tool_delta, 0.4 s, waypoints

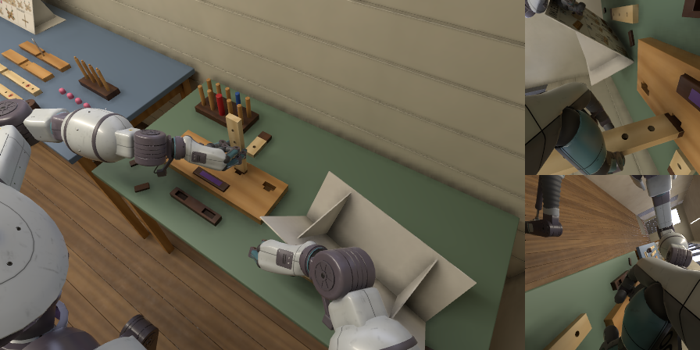R 27 720 279, 9 87 49, -98 -1 20, 25, tips 24 26 133, 25 90 135, 9 55 92. L -107 698 612, 54 41 74, -81 1 58, 20, tips 21 -32 153, 22 -90 155, 9 -55 79. Base. Camera 1637, -2 81 59, 100 3 0

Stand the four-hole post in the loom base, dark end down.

R500500500500500500501t500499500i500500500m500499500 L500500500500500500505t501504500i500496500m500500500 B500500500
